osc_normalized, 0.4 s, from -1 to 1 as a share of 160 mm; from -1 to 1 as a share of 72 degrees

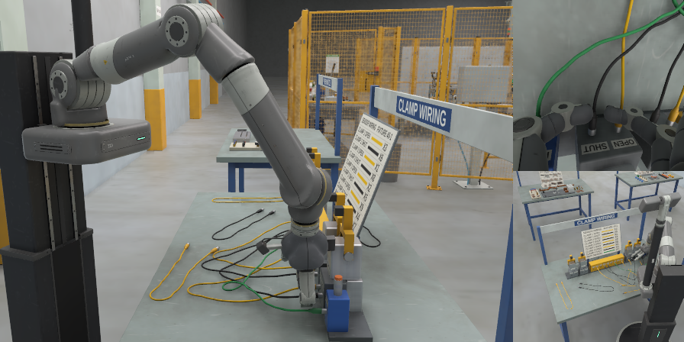R 656 1 900, -7 25 -97, -41 88 25, 13, tips 0 -19 158, 30 122 159, 0 17 160, -30 124 157. Base. Camera 933 -948 1409, -37 90 -22, 92 38 0

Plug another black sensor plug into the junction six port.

[0.001, 0.000, -0.008, 0.000, 0.000, 0.000, 0.93, 0.000, 0.031, -0.002, 0.000, -0.007, 0.006, 0.000, -0.029, 0.000, 0.000, 0.000, 0.000, 0.000, 0.000, 0.000]
